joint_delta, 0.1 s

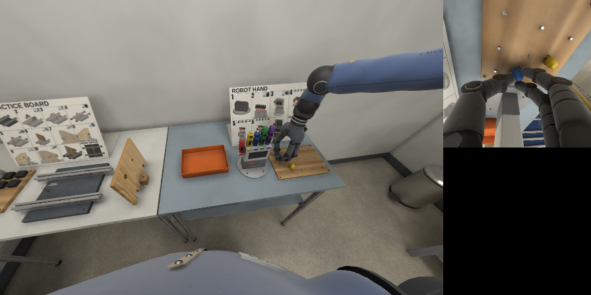R joints 114 47 -125 119 -63 22 -47, 603 -237 43, -23 17 -96, -88 -46 13, 5, tips 0 -17 175, 15 17 178, -15 5 176. Torso joints 581. Base. Camera 134 1 613, 65 7 -75, 9 -100 0

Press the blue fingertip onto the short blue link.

R515496511495492521518495t500506498i500491497m500498499 B500500500
